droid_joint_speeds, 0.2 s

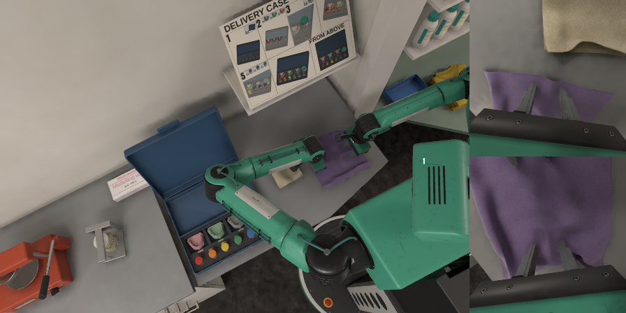R joints 66 43 -99 121 -119 69 -3, 419 -119 15, 2 17 -99, 100 -8 0, 38. L joints 77 27 -110 113 69 -62 -3, 431 28 15, -2 -17 -98, 100 -8 0, 40. Torso joints 733. Base. Camera 56 383 1365, 39 -5 -92, -43 -89 -14

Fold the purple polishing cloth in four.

[-0.03, -0.01, -0.01, -0.01, -0.03, -0.02, 0.01, 0.66, -0.02, 0.01, 0.00, 0.02, -0.05, 0.03, 0.02, 0.66, 0.000, 0.000, 0.000, 0.00]
